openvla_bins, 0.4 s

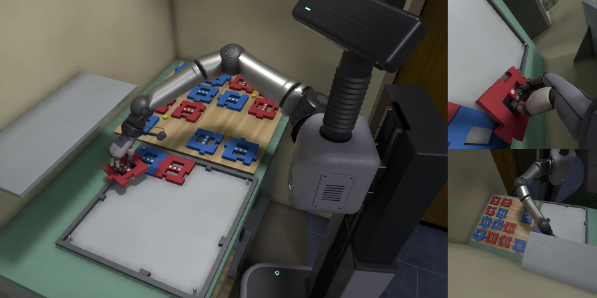R -305 54 1073, -8 67 74, -69 50 -53, 11, tips 12 28 104, 19 51 105, 4 52 104, -9 36 47. Base. Camera 1655, 0 -73 -69

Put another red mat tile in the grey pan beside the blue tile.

136 140 121 129 94 96 0 128 128 128 128 128 128 128 128 128 128 128 128 128 128 128
